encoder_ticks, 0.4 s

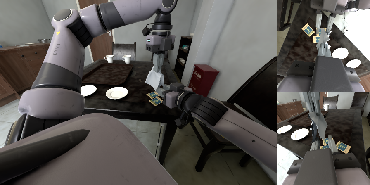R joints 83 -9 -85 81 -139 23 -142, 421 296 859, 27 94 -21, 96 -26 8, 30. L joints -34 130 56 90 123 -102 -72, 418 330 943, 1 0 -100, -97 26 -1, 2. Torso joints 136. Camera 113 70 1080, 52 66 -55, 79 -62 0
2995,1949,1078,2968,464,2306,433,30,1664,3530,2681,3070,3448,889,1226,2,136

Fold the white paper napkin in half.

3052,1949,1078,2969,494,2314,420,27,1664,3530,2681,3070,3448,889,1226,3,136
